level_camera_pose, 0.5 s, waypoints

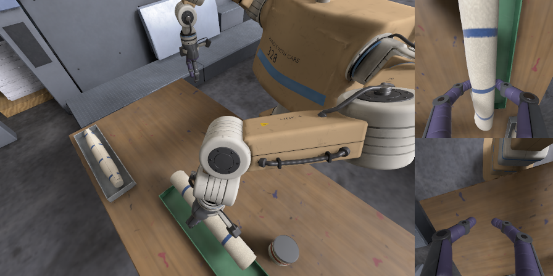R -85 453 716, 0 100 0, 39 0 -92, 28, tips 0 -23 146, 0 22 146. L -33 516 167, -13 98 11, -76 -3 -65, 38, tips 0 27 146, 0 -28 147. Base. Camera 596, -4 77 63, 100 6 0
R479613429500600500539500408028t500500500i500500500 L492629292487598511424497435038t500500500i500500500 B500500500

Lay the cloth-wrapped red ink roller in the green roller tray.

R479613429500600499539499408028t500500499 L491632284488598513424500435024t500471488i500541480
